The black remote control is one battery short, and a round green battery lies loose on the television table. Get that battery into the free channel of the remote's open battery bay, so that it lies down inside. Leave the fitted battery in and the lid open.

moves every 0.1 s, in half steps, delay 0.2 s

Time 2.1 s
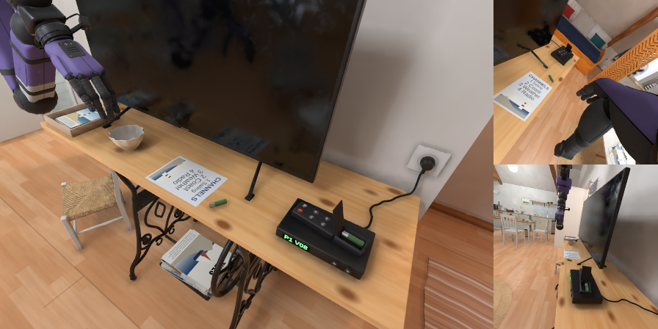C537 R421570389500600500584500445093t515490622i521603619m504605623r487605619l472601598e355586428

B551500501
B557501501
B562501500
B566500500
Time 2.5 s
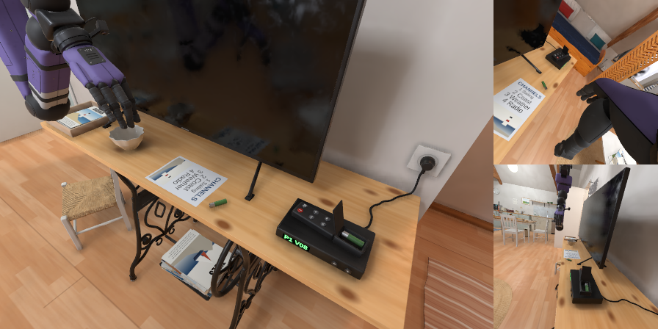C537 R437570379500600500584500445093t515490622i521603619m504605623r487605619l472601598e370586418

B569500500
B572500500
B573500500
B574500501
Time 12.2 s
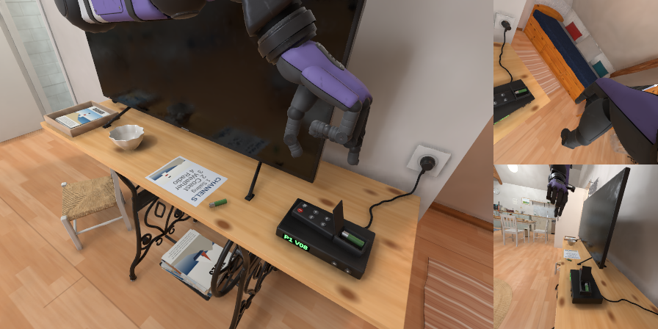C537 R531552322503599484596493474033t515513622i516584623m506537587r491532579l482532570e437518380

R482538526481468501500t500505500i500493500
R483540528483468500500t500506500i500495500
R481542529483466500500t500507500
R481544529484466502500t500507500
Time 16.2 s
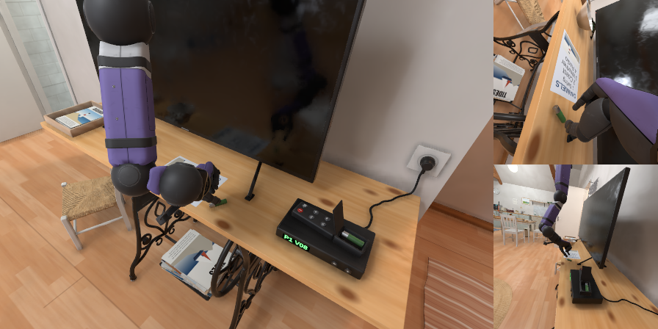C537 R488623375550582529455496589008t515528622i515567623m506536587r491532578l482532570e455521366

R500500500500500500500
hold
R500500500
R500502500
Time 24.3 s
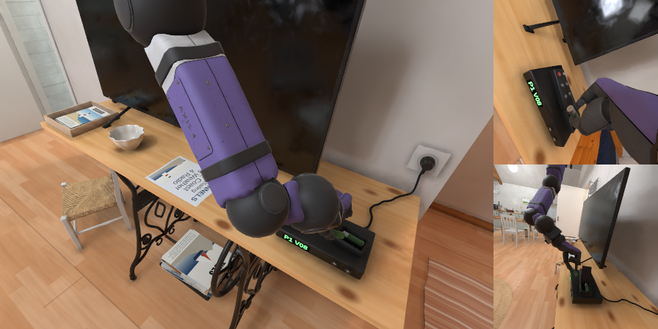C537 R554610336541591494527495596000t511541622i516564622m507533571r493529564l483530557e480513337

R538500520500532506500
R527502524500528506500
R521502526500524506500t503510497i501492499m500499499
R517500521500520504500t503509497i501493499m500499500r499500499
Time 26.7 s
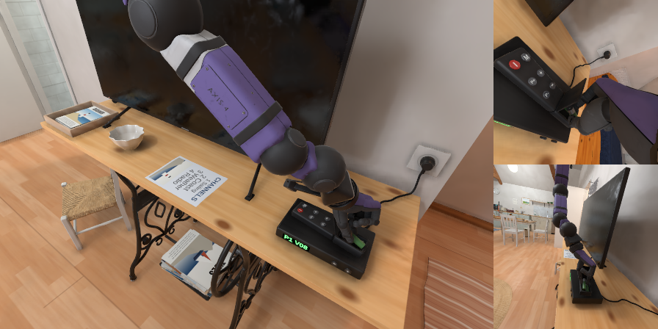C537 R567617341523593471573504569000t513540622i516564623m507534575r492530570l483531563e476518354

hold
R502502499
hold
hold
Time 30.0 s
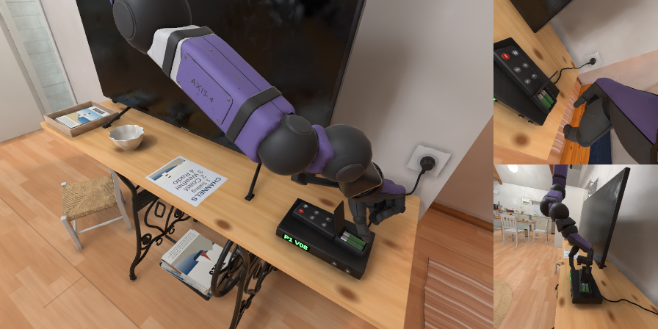C537 R568598331531591474565500576021t514520622i515574623m506536587r492532578l482533570e472518351

hold
hold
hold
hold
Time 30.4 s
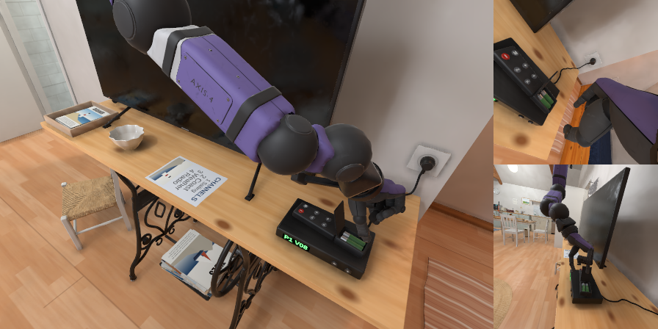C537 R568598331531591474565500576021t514520622i515574623m506536587r492532578l482533570e472518351

hold
hold
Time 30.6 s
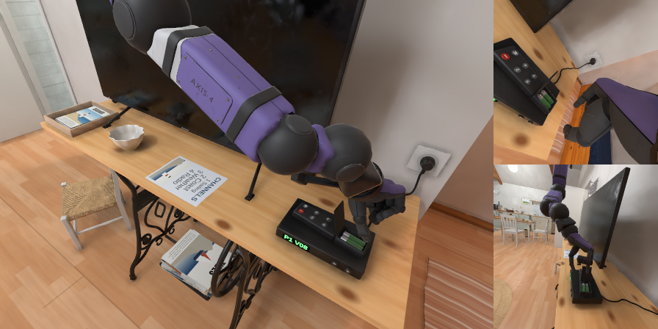C537 R568598331531591474565500576021t514520622i515574623m506536587r492532578l482533570e472518351

hold
hold
hold
hold
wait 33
done
